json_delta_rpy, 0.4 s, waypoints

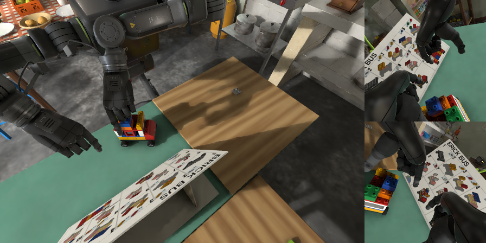R 438 -326 162, 0 0 -100, 83 56 0, 52, tips 15 1 124, 15 93 125, 7 44 74, -10 41 66, -21 39 60. L 416 -200 166, 0 -1 -100, -85 53 -1, 72, tips 15 12 123, 15 -106 123, 6 -44 74, -10 -40 66, -22 -39 60. Base. Camera 768 -229 592, -44 32 -84, 59 80 -1

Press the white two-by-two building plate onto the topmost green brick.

{"right": {"position": {"x": 0.0, "y": -0.1, "z": -0.1}, "thumb": {"thumb_x": 0.1, "thumb_y": 0.3, "thumb_z": 0.0}, "index": {"index_x": 0.3, "index_y": 0.6, "index_z": -0.1}, "middle": {"middle_x": 0.0, "middle_y": 0.0, "middle_z": 0.1}, "little": {"little_x": 0.3, "little_y": 0.0, "little_z": 0.1}}, "left": {"position": {"x": 2.3, "y": 17.5, "z": 0.7}, "grip": 0.67, "thumb": {"thumb_x": 0.0, "thumb_y": -7.5, "thumb_z": 1.0}, "index": {"index_x": 0.2, "index_y": 8.0, "index_z": 2.1}, "middle": {"middle_x": 0.0, "middle_y": 0.0, "middle_z": -0.2}, "ring": {"ring_x": 0.0, "ring_y": 0.0, "ring_z": 0.1}, "little": {"little_x": 0.1, "little_y": 0.0, "little_z": 0.1}}}
